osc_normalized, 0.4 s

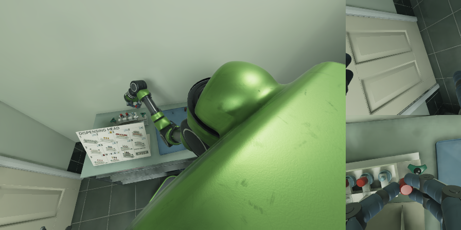R 648 -326 237, 17 -12 -98, -66 -75 -2, 7, tips 0 -12 145, 12 10 146, -12 13 146. L 427 421 110, 68 18 -71, -68 -18 -71, 126, tips 0 75 145, 12 -74 147, -12 -74 147. Base. Head -52 55. Camera 78 -57 919, 35 -45 -82, -79 -61 0

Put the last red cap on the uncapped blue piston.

[0.131, 0.175, -0.194, 0.059, 0.236, 0.053, 1.00, 0.000, 0.000, 0.000, 0.000, 0.000, 0.000, 0.000, 0.000, 0.000, 0.001, 0.002, -0.001, 0.000, 0.000, 0.000, -1.00, 0.000, 0.000, 0.000, 0.000, 0.000, 0.000, 0.000, 0.000, 0.000, 0.000, 0.000, 0.000, 0.000, 0.000]
